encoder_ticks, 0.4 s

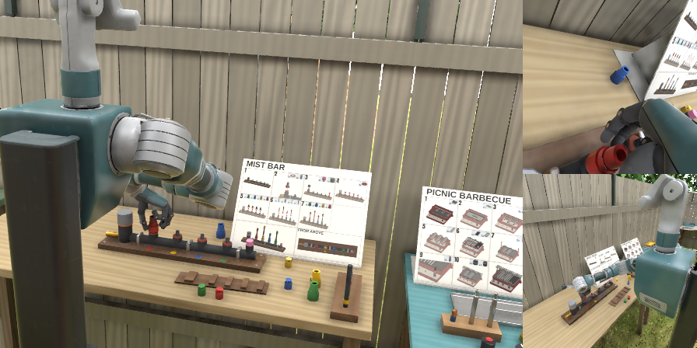R joints 58 5 -83 83 27 -110 119, 527 63 84, -1 0 -100, 66 -75 0, 36, tips 15 21 125, 24 72 125, 7 73 125, -10 40 66, -21 39 60. Torso joints 820. Base. Camera -869 -567 745, 93 20 -30, 22 -97 5
2713,2104,1102,2991,2353,799,3406,36,15,21,125,24,72,125,7,73,125,-10,40,66,-21,39,60,820,0,0,2048

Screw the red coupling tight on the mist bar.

2768,2238,1007,3151,2348,1057,3136,37,15,21,125,24,72,125,7,73,125,-10,40,66,-22,39,59,821,0,0,2048
